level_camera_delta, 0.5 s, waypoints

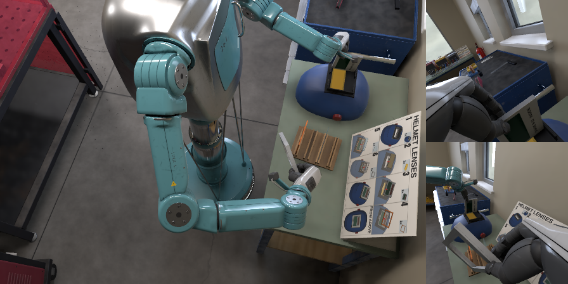R 185 1060 373, -25 81 53, 91 0 42, 0, tips 16 39 123, 21 51 124, 6 52 124. L 419 1160 859, 32 95 4, -31 14 -94, 2, tips 16 -37 124, 21 -54 125, 6 -54 124. Base. Camera 2244, -5 91 40, 100 6 0

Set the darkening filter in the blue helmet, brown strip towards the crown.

R500500500t506536479i498479489m499488493 L497502493511502497498t506462480i499523488m498509495
